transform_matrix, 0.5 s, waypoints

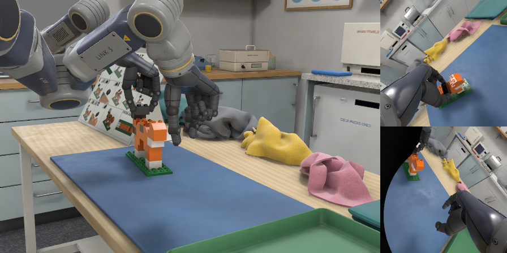R 416 -183 159, 0 0 -100, 87 49 0, 24, tips 15 20 124, 15 74 125, 6 44 74, -10 40 66, -21 39 60. L 451 78 166, 0 -1 -100, -99 14 0, 15, tips 15 -26 125, 15 -67 126, 7 -45 62, -10 -43 56, -22 -42 51. Base. Camera 44 -829 338, 50 84 -22, 86 -51 2
right matrix: -0.493 0.870 0.002 0.416 0.870 0.493 0.002 -0.183 0.001 0.003 -1.000 0.159; gripper: 0.024; thumb: 0.015 0.020 0.124; index: 0.015 0.074 0.125; middle: 0.006 0.044 0.074; ring: -0.010 0.040 0.066; little: -0.021 0.039 0.060
left matrix: -0.141 -0.990 -0.004 0.451 -0.990 0.141 -0.005 0.078 0.006 0.003 -1.000 0.166; gripper: 0.015; thumb: 0.015 -0.026 0.125; index: 0.015 -0.067 0.126; middle: 0.007 -0.045 0.062; ring: -0.010 -0.043 0.056; little: -0.022 -0.042 0.051
base: 0.000 0.000 0.000

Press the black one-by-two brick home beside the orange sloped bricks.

right matrix: -0.501 0.866 0.001 0.415 0.866 0.501 0.002 -0.183 0.001 0.002 -1.000 0.159; middle: 0.006 0.044 0.073
left matrix: -0.124 -0.992 0.008 0.481 -0.992 0.124 -0.008 0.070 0.007 -0.009 -1.000 0.145; gripper: 0.001; thumb: 0.016 -0.036 0.122; index: 0.016 -0.058 0.123; ring: -0.010 -0.044 0.055
